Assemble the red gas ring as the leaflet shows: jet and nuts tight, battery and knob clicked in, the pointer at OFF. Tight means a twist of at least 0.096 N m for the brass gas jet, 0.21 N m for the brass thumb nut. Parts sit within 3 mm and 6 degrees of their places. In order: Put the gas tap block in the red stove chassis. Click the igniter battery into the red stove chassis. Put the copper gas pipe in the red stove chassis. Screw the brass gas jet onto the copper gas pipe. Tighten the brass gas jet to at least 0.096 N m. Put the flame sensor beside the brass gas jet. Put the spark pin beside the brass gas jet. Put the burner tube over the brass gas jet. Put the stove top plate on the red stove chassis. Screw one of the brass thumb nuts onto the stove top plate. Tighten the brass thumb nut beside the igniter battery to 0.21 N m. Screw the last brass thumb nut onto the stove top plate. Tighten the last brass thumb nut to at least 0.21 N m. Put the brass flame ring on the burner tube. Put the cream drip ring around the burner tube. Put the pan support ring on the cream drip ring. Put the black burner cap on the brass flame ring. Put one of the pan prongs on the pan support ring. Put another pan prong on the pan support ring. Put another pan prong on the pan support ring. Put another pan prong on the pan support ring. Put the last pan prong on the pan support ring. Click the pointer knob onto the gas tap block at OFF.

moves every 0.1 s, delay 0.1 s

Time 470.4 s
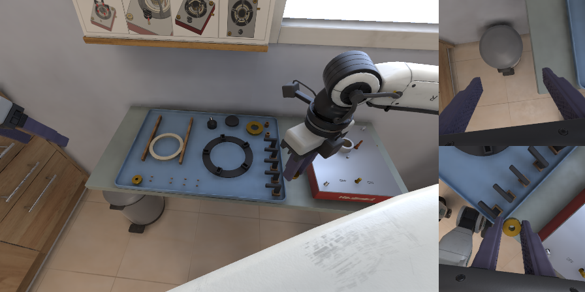C552 R549609311500600500587500549027e622541291 L388598330503595531599500490093e373531236 E480552

R530501496500494500500
R527502495500495500500
R525502495500496499500
R519504497
R512507499
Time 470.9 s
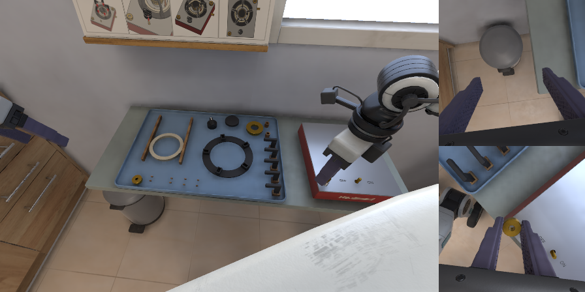C552 R568609308500600500581500559027e632533270 L388598330503595531599500490093e373531236 E480552

R505505500500500500500
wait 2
R500500500
hold
R500501500
hold
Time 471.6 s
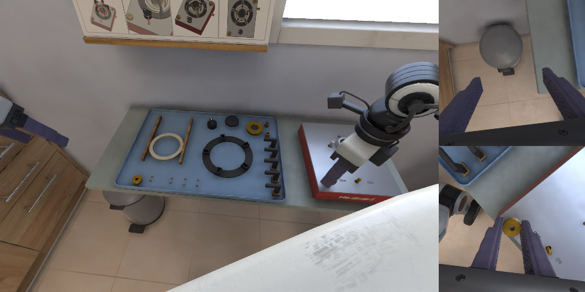C552 R570611308500600500580500559027e633533269 L388598330503595531599500490093e373531236 E480552

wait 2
R500501500
R500501501
R500501501
R500501500
R500502500
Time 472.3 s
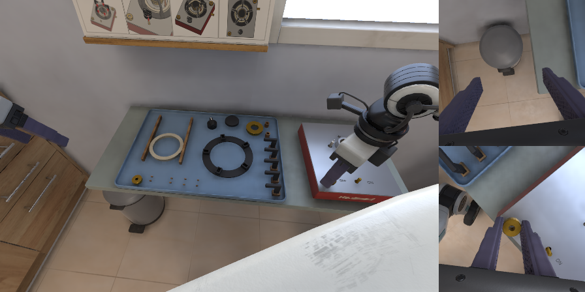C552 R570612308500600500580500559027e632533269 L388598330503595531599500490093e373531236 E480552

R500502500
R500502501
R501502501
R501502500
R500502500
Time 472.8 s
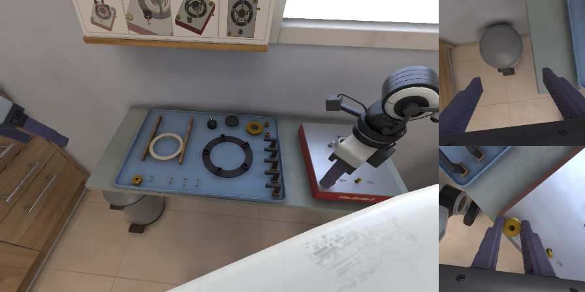C552 R570613309500600500580500559027e632533269 L388598330503595531599500490093e373531236 E480552

hold
hold
R500500500
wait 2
R500501500
R500502500
R500502500
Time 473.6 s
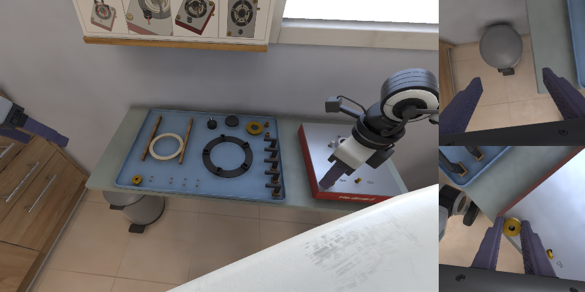C552 R570614309500600500580500559027e632533269 L388598330503595531599500490093e373531236 E480552

R500502500
hold
R500502500
R500502500
R500502500
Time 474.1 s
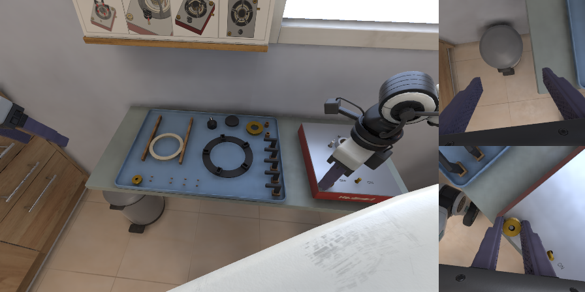C552 R570615309500600500580500559027e632533269 L388598330503595531599500490093e373531236 E480552

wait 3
R500502501
hold
R500503501
hold
hold
R500503501500513500500
R500503501500527500500
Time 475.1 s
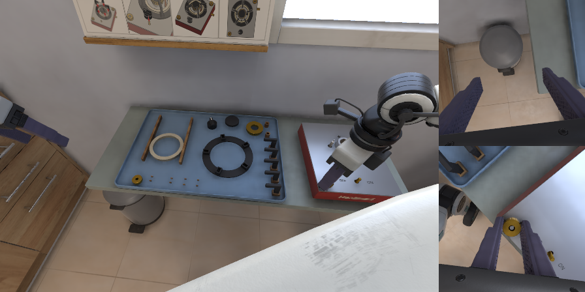C552 R570615309500600500582500557027e632533270 L388598330503595531599500490093e373531236 E480552

R500503501500539500500e500504500
R500503501500547500500
R500503500500551500500
R500503500501552500500
R500503500501552500500
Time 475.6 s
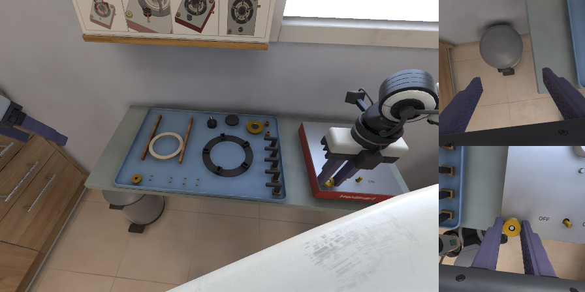C552 R570614309501600500596499471027e632533270 L388597330503595531599500490093e373531236 E480552

R500503500500552501500
R499503500500552501500
R499502500500552501500
R499502500500552501500
R499502500500552500500
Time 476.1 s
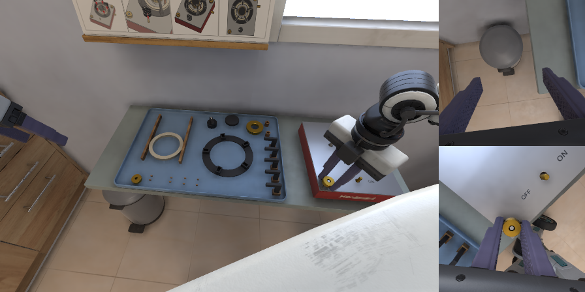C552 R570614308501600500530500405027e632533269 L388597330503595531599500490093e373531236 E480552

R499502501500552500500
R499502501500551501500
R499502501501552501500e501502499
R499502501501552500500
R499502501500552500500
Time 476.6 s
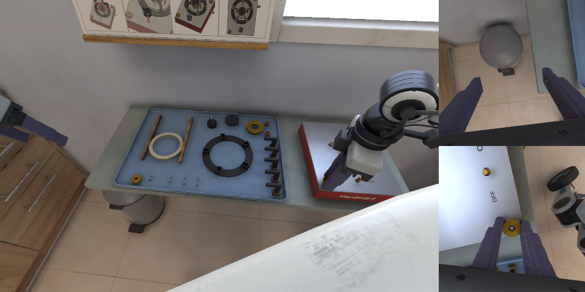C552 R570615308500600499438500421027e632533270 L388597330503595531599500490093e373531236 E480552

R499502502500552500500
R499502502501552500500
R500502502501552500500
R500502502501552500500
R500502502501552500500
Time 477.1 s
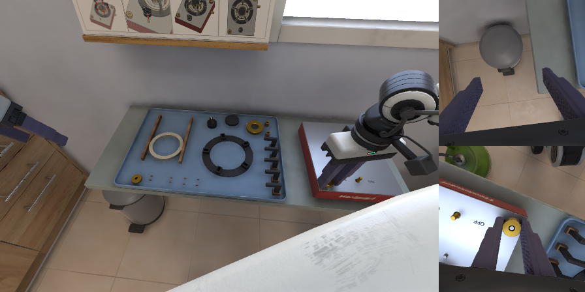C552 R570615308500600499400500497027e632533270 L388597330503595531599500490093e373531236 E480552

R500502502501552500500
R500502502500552500500
R500501502500552500500e500504500 Le499500500
R500501502501552500500
R501501502501552500500
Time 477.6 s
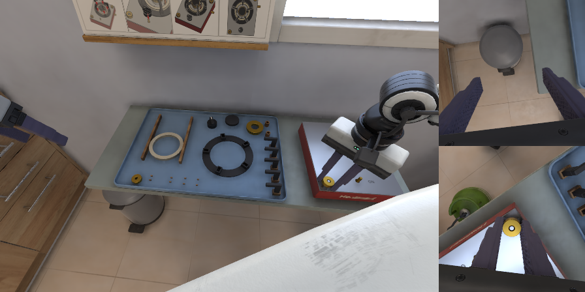C552 R570615308499600500441500581027e632533269 L388597330503595531599500490093e373531236 E480552

R501501501500550500500
R501501501500543500500
R501501501500534499500
R501501501500519499500 L500500500
R501501501500507500500
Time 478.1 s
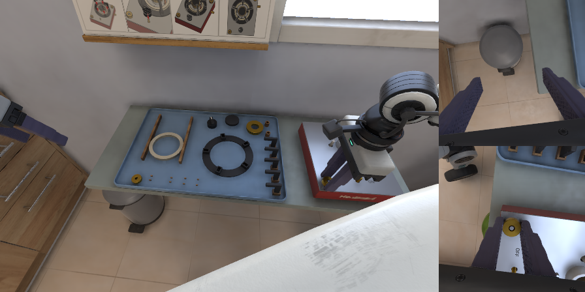C552 R570615308500600500515500599027e632533269 L388597330503595531599500490093e373531236 E480552

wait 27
R501501501500500500514
R501501501500500500509
hold
hold
hold
hold
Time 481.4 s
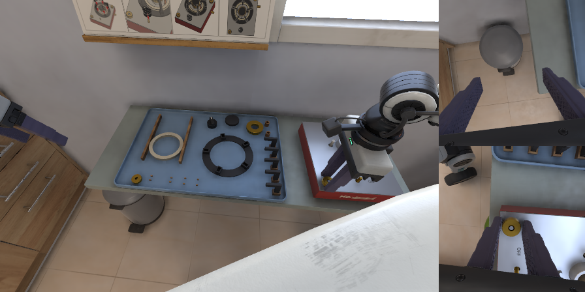C552 R570615309500600500516500599036e632533269 L388597330503595531599500490093e373531236 E480552

hold
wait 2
R500500500500487500500
R500500500500473500500
R500500500500461500500
R500500500500453500500
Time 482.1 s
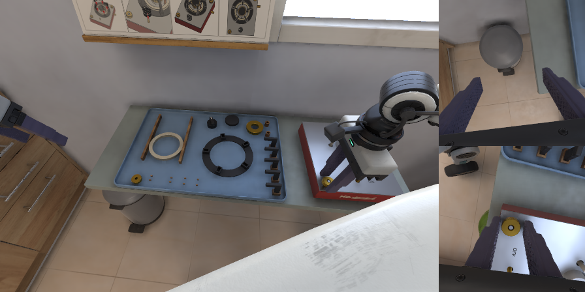C552 R570615309500600500489500599036e632533269 L388597330503595531599500490093e373531236 E480552

R499500500500449500500
R500500500501449500500
R500500500500449500500
R500500500500449500500
R500500500500449500500
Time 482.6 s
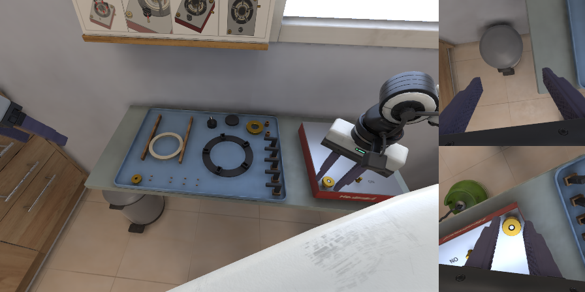C552 R570615309500600500417500556036e632533270 L388597330503595531599500490093e373531236 E480552

R500500500500449500500e501503499 Le499500500
R500500500500449500500
R500500500500449500500
R500501499500449500500
R500500500500449501500
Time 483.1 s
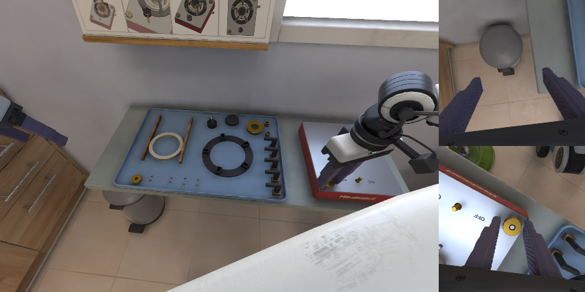C552 R570615308500600499411500455036e632533270 L388597330503595531599500490093e373531236 E480552

R500500500500449500500
R500500500500449500500
R500500501500449500500
R500500501500449500500
R500500500500449500500
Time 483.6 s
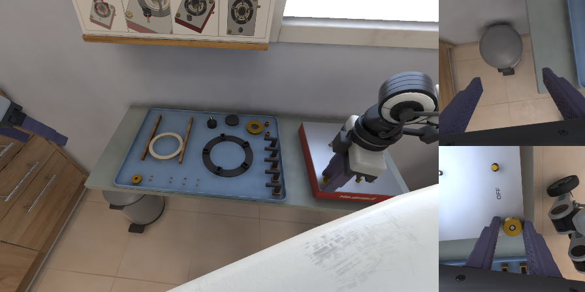C552 R570615309500600500477500403036e632533270 L388597330503595531599500490093e373531236 E480552

R500500500500449500500
R500500500500449500500
R500500500500449500500e501503500
R500500500500449500500 Le500496500
R500500500500449500500e500501500
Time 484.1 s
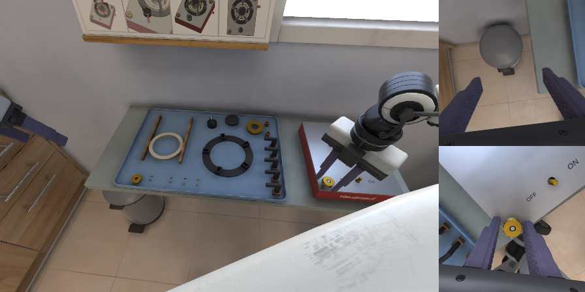C552 R570615309500600500574500433036e632533269 L388597330503595531599500490093e373531236 E480552

R501500499500449500500
R501500500500449500500
R500500500500449499500
R499500500500450499500
R500500500500457500500
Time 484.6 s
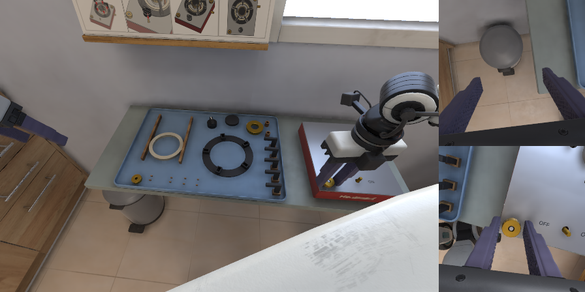C552 R570615309500600500597500523036e632533270 L388597330503595531599500490093e373531236 E480552

R500500500500467500500
R500500500500482500500
R500500500500494500500
hold
hold
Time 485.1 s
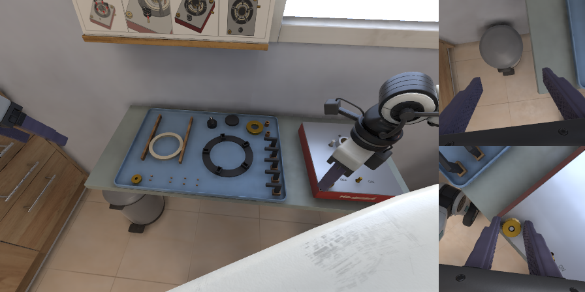C552 R570615309500600500580500560036e632533269 L388597330503595531599500490093e373531236 E480552

R500500500500501500494
hold
R500500500500500500500
hold
R500500500500500500494
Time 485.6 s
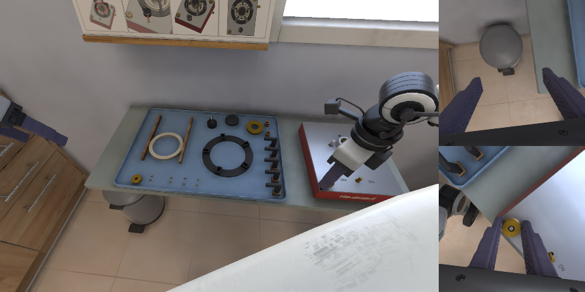C552 R570615309500600500580500560030e632533269 L388597330503595531599500490093e373531236 E480552

hold
R501500500500500500494
hold
R500500500500500500494
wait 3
R501501500500502500500
R501501500500513500500
R501501500500526500500
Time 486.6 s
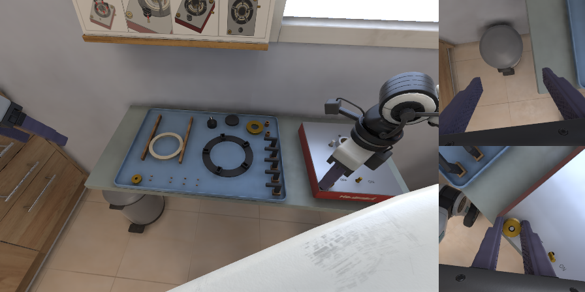C552 R570615309500600500585500553026e632533269 L388597330503595531599500490093e373531236 E480552

R501501500500538500500
R500501500500547500500
R500501500500551500500
R500501500500551500500
R500501500500551500500
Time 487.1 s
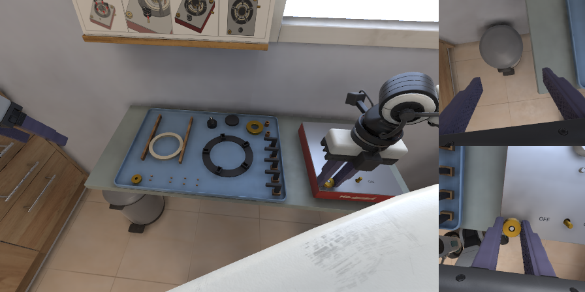C552 R570615309500600500598500480026e632532269 L388597330503595531599500490093e373531236 E480552

R500501500500551500500e501504501
R500501500500551500500
R499501500500551500500
R499501500500551500500
R499501500500551500500
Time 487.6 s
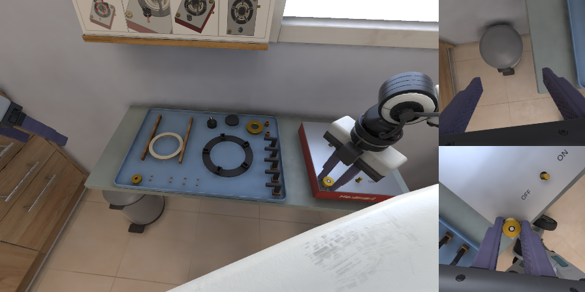C552 R570615308501600500530500404026e632533270 L388597330503595531599500490093e373531236 E480552

R499501501500551501500
R499501501500551501500
R499501501500551500500
R499501501500551500500
R499501501501551500500
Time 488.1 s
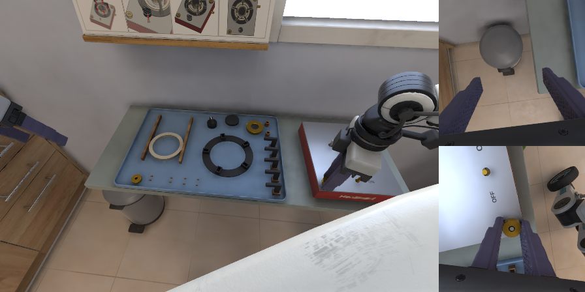C552 R570615308501600499446500416026e632533270 L388597330503595531599500490093e373531236 E480552

R499501502501552500500
R499501502501552500500
R499501502501551500500e501503499 Le499500500
R499501502501551500500
R500501502501551500500
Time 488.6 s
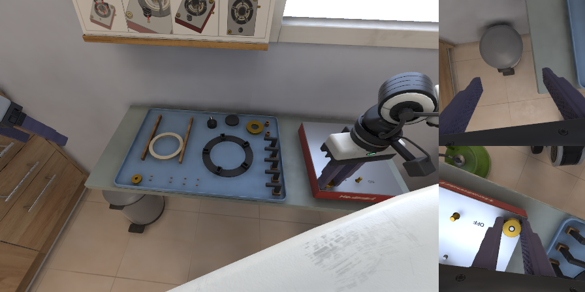C552 R570615308500600499400500497026e632533270 L388597330503595531599500490093e373531236 E480552

R500501502501551500500
R500500502501551500500
R500500502500551500500
R500500502500551500500
R500500502501551500500
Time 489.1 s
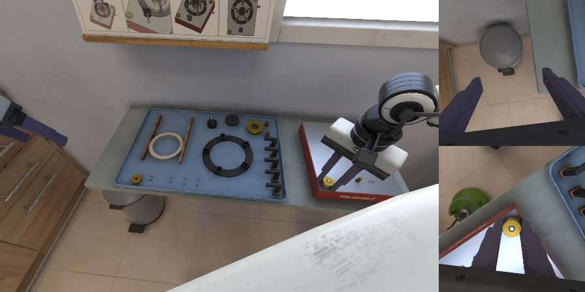C552 R570615308499600499441500581026e632533269 L388597330503595531599500490093e373531236 E480552

R501500502501550499500
R501500502500543500500
R501500501500533500500
R501500501500519500500
hold
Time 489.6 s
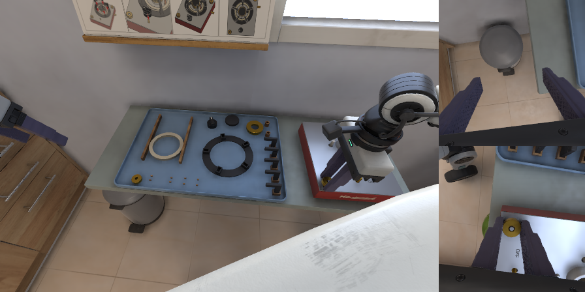C552 R570615308499600500514500599026e632533269 L388597330503595531599500490093e373531236 E480552

hold
R501500501500499499514
R501500501500499499509
hold
hold
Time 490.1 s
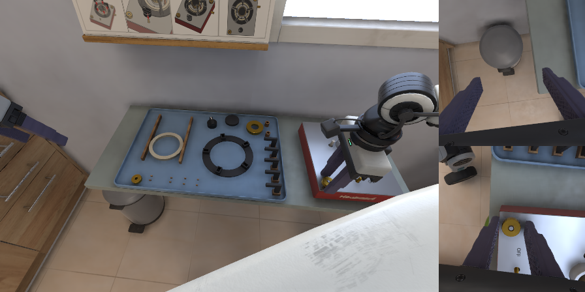C552 R570615309500600500516500599040e632533270 L388597330503595531599500490093e373531236 E480552

hold
hold
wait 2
R499500500500487500500
R500500500500473500500
R500500500500461500500
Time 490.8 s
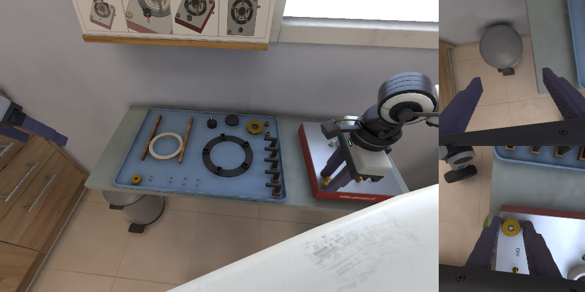C552 R570615309500600500508500600035e632533270 L388597330503595531599500490093e373531236 E480552

R500500500500453501500
R500500500500450501500
R500500500500449500500
R500500500500449500500
R500500500500449500500
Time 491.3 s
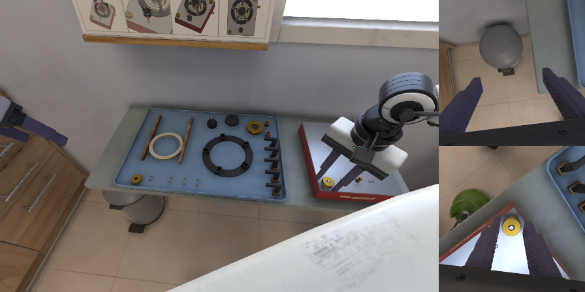C552 R570615309500600500430500571035e632532270 L388597330503595531599500490093e373531236 E480552

R500500500500449500500
R500500500500449500500
R500500500500449500500
R500500500500449500500
R500500500500449501500
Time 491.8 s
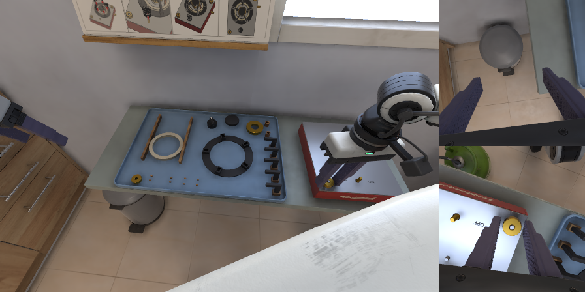C552 R570615309500600499402500482035e632532270 L388597330503595531599500490093e373531236 E480552

R500500500500449501500
R500500500500449500500e501503500
R500500500500449500500
R500500500500449500500
R500500499500449500500
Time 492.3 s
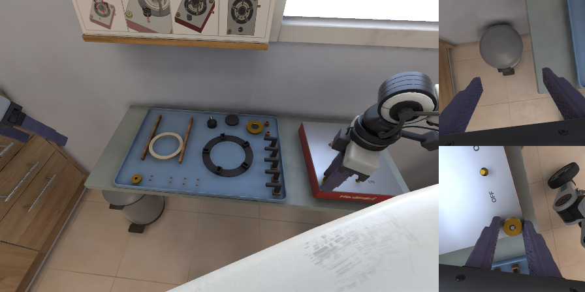C552 R570615309500600500468500405035e632532270 L388597330503595531599500490093e373531236 E480552

R500500500500449500500
R500500500500449500500
R500500500500449500500
R500500500500449500500
R500500500500449500500
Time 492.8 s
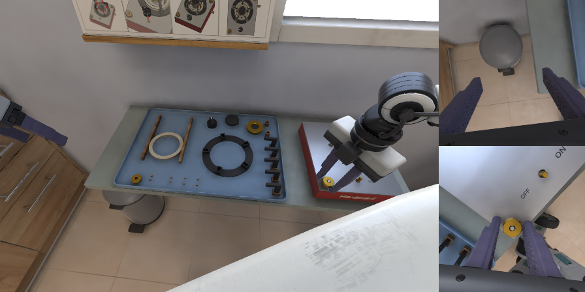C552 R570615308500600500560500420035e632532270 L388597330503595531599500490093e373531236 E480552

R500500500500449500500
R500500500500449500500
R500500500500449500500
R500500500500449500500e500503500
R500500500500450500500
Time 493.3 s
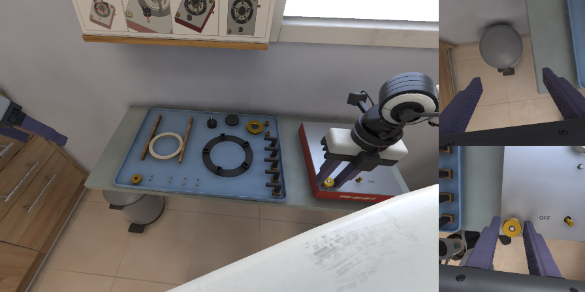C552 R570615308500600500600500504035e632532269 L388597330503595531599500490093e373531236 E480552

R500500500500457500500
R500500500500467500500
R500500500500482500500
hold
hold
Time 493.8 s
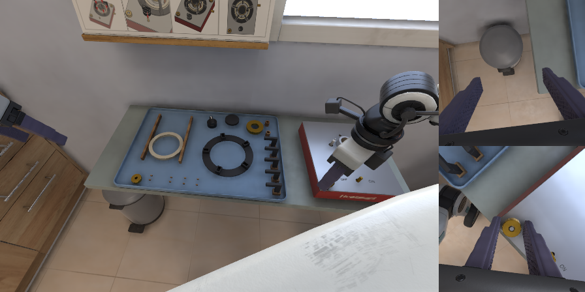C552 R570615308500600500580500559035e632531269 L388597330503595531599500490093e373531236 E480552

R501500500500500500494
hold
R500500500
hold
R500500500500500499494
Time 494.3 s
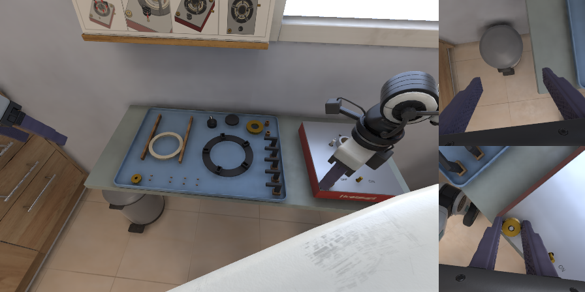C552 R570615308500600500580500560029e632531269 L388597330503595531599500490093e373531236 E480552

hold
R500500501500500500494
hold
R500500501500500500494
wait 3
R500501500501503500500
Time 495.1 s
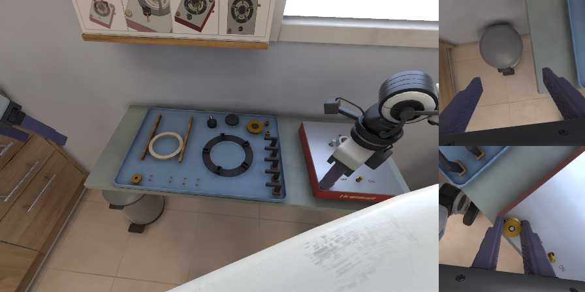C552 R570615308500600500580500560026e632532270 L388597330503595531599500490093e373531236 E480552

R500501500501513500500
R500501501500526500500
R500501500500538500500
R500501500500547500500
R500501500500551500500
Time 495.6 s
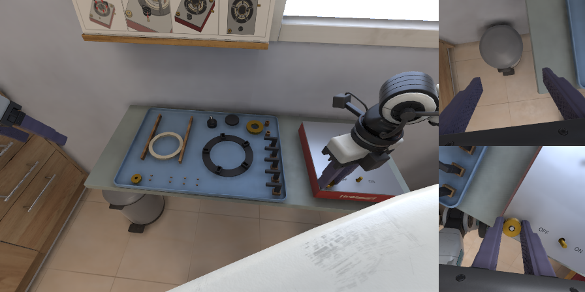C552 R570615308500600500598500519026e632531270 L388597330503595531599500490093e373531236 E480552

R500501500500551500500
R500501500500551500500
R500501500500551500500
R500501501500551500500
R500501501500551500500
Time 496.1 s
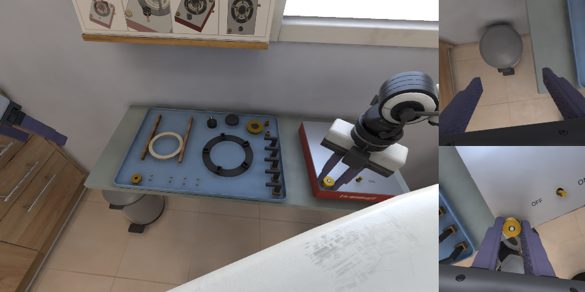C552 R570615308501600500564500423026e632531270 L388597330503595531599500490093e373531236 E480552

R500501501500551500500e501503500
R500501501500552500500
R500501501500552500500
R500501501500551500500
R500501501500551500500
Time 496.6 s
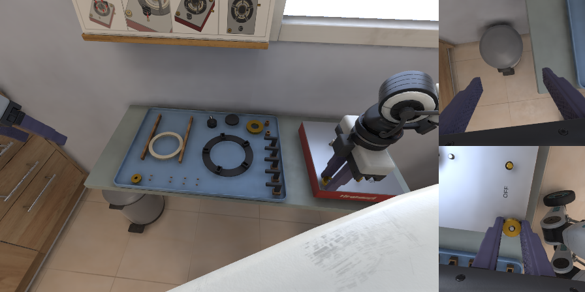C552 R570615308500600499472499404026e632532270 L388597330503595531599500490093e373531236 E480552

R500501501501551500500
R500500501501551500500
R500500501500551500500
R500500501500551500500
R500500502501551500500
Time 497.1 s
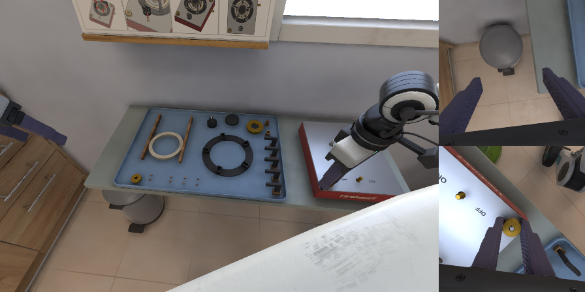C552 R570615308500600499409500459026e632531270 L388597330503595531599500490093e373531236 E480552

R500500502501552500500
R500500502500552500500e501503500
R500500502500551500500
R500500502501551499500
R500500502501551499500
